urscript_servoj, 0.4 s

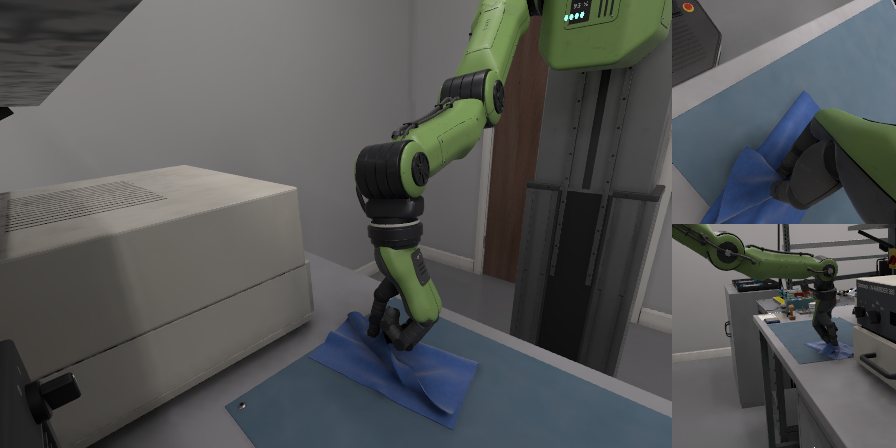R joints 46 -11 36 -75 -101, 622 -67 888, 27 -45 -85, -19 84 -51, 0, tips 15 37 124, 17 53 126, 6 44 74, -10 40 66. Torso joints 845. Camera 915 188 1182, -63 -71 -32, -73 68 -7
servoj([0.8010, -0.1852, 0.6208, -1.3113, -1.7598])
rq_move(255)
set_thumb([0.015, 0.037, 0.124])
set_index([0.017, 0.053, 0.126])
set_middle([0.006, 0.044, 0.074])
set_ring([-0.010, 0.040, 0.066])
set_torso([0.845])

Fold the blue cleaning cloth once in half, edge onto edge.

servoj([0.7960, -0.1910, 0.6227, -1.3036, -1.7577])
set_thumb([0.015, 0.043, 0.125])
set_index([0.017, 0.048, 0.125])
set_ring([-0.010, 0.040, 0.067])
